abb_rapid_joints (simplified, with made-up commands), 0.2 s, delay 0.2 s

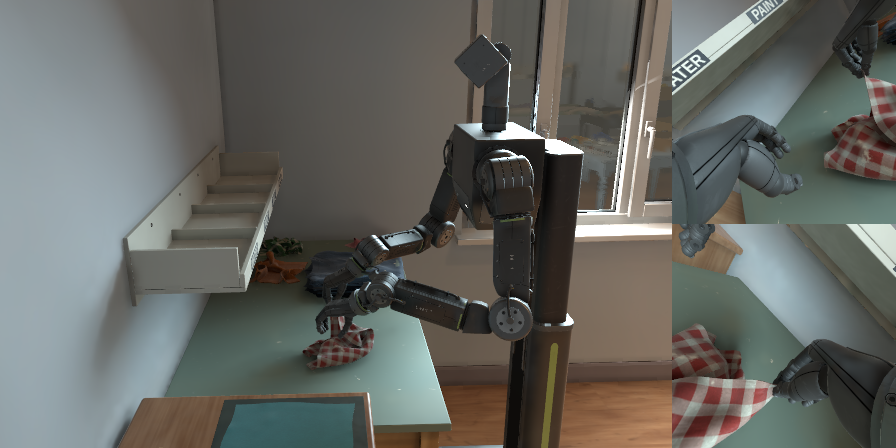R joints 9 20 -43 105 -10 -60 44, 477 -67 110, 18 2 -98, 97 14 18, 0, tips 12 36 105, 17 42 105, 4 38 105, -10 38 102, -23 40 92. L joints -5 21 -14 113 23 -49 -5, 471 145 140, 24 -12 -96, -87 41 -27, 30, tips 13 -18 105, 18 -60 105, 3 -61 105, -10 -61 102, -23 -63 92. Torso joints 844. Base. Camera 453 1501 867, 0 -95 -31, -100 0 -2
T_ROB_R: MoveAbsJ [9.2,20.3,-42.9,104.9,-9.8,-60.2,43.8], v10, fine, tool0;
T_ROB_R: g_MoveTo 0.0;
T_ROB_R: Set_thumb [11.8,35.8,105.2];
T_ROB_R: Set_index [16.7,42.1,105.3];
T_ROB_R: Set_middle [4.3,37.8,105.0];
T_ROB_R: Set_ring [-10.4,38.4,102.3];
T_ROB_R: Set_little [-23.5,39.6,91.7];
T_ROB_L: MoveAbsJ [-4.9,20.5,-14.4,112.7,23.2,-49.4,-5.2], v10, fine, tool0;
T_ROB_L: g_MoveTo 30.0;
T_ROB_L: Set_thumb [12.8,-18.0,104.6];
T_ROB_L: Set_index [17.6,-60.3,105.1];
T_ROB_L: Set_middle [3.2,-60.9,104.9];
T_ROB_L: Set_ring [-10.0,-60.8,102.0];
T_ROB_L: Set_little [-23.3,-63.1,91.5];
Set_torso [844.3];
Set_base [0.0,0.0,0.0];

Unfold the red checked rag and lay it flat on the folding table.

T_ROB_R: MoveAbsJ [6.7,23.8,-41.3,116.9,-14.8,-59.7,44.3], v300, fine, tool0;
T_ROB_R: Set_thumb [14.0,52.5,99.0];
T_ROB_R: Set_index [16.3,32.1,101.2];
T_ROB_R: Set_middle [4.2,34.8,103.4];
T_ROB_R: Set_ring [-10.4,39.1,102.3];
T_ROB_R: Set_little [-23.4,39.6,91.7];
T_ROB_L: Set_thumb [12.8,-18.1,104.6];
T_ROB_L: Set_index [17.5,-61.2,105.3];
T_ROB_L: Set_little [-24.0,-62.7,91.8];
